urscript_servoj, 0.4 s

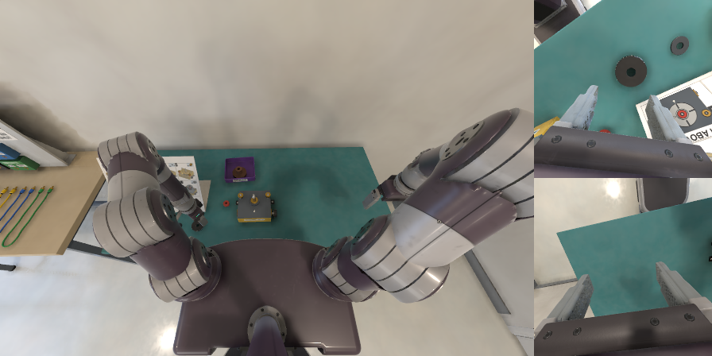R joints 45 -1 24 118 1 39 -45, 266 -391 306, 1 0 -100, 0 100 0, 94. L joints 27 23 56 98 5 3 -71, 306 315 74, 0 0 -100, 62 79 0, 72. Torso joints 862. Base. Head 0 57. Camera 12 0 865, 54 0 -84, 0 -100 0
servoj([0.7846, -0.0172, 0.4129, 2.0624, 0.0102, 0.6812, -0.7934]) # right
rq_move(0) # right
servoj([0.4792, 0.4048, 0.9792, 1.7019, 0.0882, 0.0516, -1.2320]) # left
rq_move(59) # left
set_torso([0.862])
set_base([0.000, 0.000, 0.0000])
set_head([-0.0016, 0.9948])

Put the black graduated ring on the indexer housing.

servoj([0.7851, -0.0145, 0.4101, 2.0647, 0.0086, 0.6788, -0.7925]) # right
servoj([0.5779, 0.5034, 1.0351, 1.5934, 0.1864, 0.0068, -0.7640]) # left
